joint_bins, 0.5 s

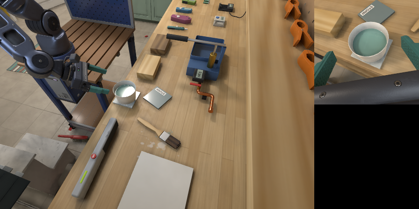R joints -1 31 53 122 57 36 56, 454 471 136, -44 70 -56, 85 53 0, 110. Camera 872 833 637, -58 -19 -79, -30 95 -1

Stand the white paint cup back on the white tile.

130 126 130 128 126 130 131 255
